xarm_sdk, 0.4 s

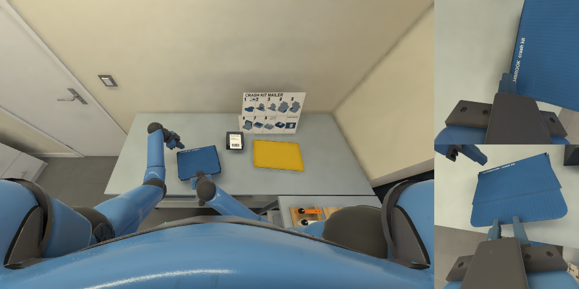R 361 99 170, 54 27 -80, 27 -95 -14, 28. L 574 224 116, 9 -40 -91, -97 -23 1, 0. Base. Head 0 58. Camera 99 0 904, 53 0 -85, 0 -100 0
right.set_servo_cartesian([361.3, 99.1, 170.1, -170.2, -35.9, 9.9])
right.set_gripper_position(256)
left.set_servo_cartesian([574.4, 224.3, 115.7, 179.6, -24.4, -76.3])
left.set_gripper_position(0)
base.move(0.0, 0.0, 0.0)
head.move(0.0, 58.0)

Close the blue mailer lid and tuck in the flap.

right.set_servo_cartesian([361.5, 99.0, 169.5, -170.1, -35.9, 9.9])
left.set_servo_cartesian([596.0, 166.6, 91.9, 180.2, -29.0, -76.6])
left.set_gripper_position(3)
base.move(-0.1, 0.0, 0.0)
